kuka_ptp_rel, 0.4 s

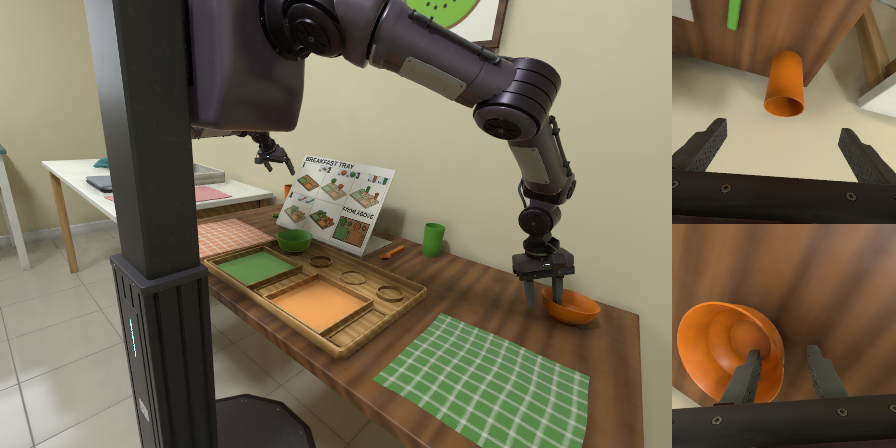R joints 55 55 -83 52 -49 -15 49, 522 -545 39, 16 -24 -96, -54 79 -29, 45. L joints 7 43 7 83 -44 -41 61, 593 503 181, 62 16 -77, -25 97 0, 110. Torso joints 843. Base. Camera -315 -597 415, 73 61 -31, 66 -75 7

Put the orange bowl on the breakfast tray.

R: GRIP(4.7)
